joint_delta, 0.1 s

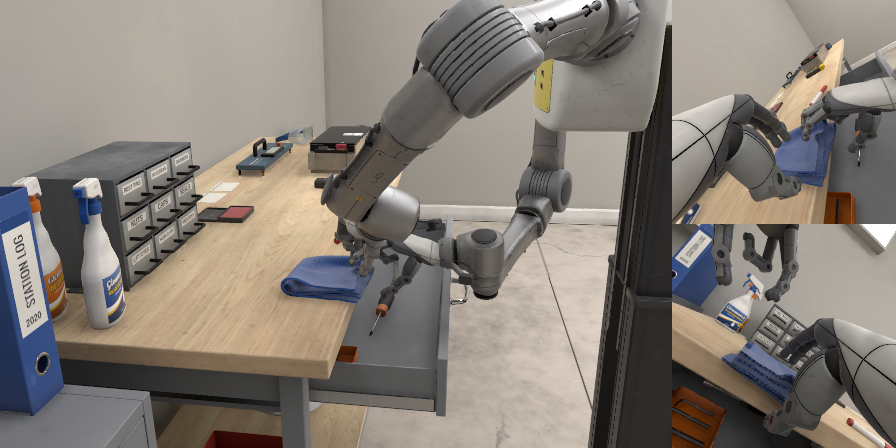R joints -2 0 -63 77 -94 -61 104, 444 103 177, 74 2 -67, 67 1 74, 78, tips 11 4 134, 26 98 135, 7 98 136, -11 44 71. L joints 53 78 -93 113 -143 -12 -153, 450 210 261, 21 -37 -91, -44 79 -42, 49, tips 13 -18 134, 25 -83 136, 7 -83 135, -11 -44 71. Torso joints 924. Camera 282 1288 688, 18 -93 -32, -98 -18 -3

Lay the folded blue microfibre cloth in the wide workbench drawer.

R522492516483513513500499t501501500i500500500m500499500r500500500 L500500500500500500500499t500500500i500500500r500500500
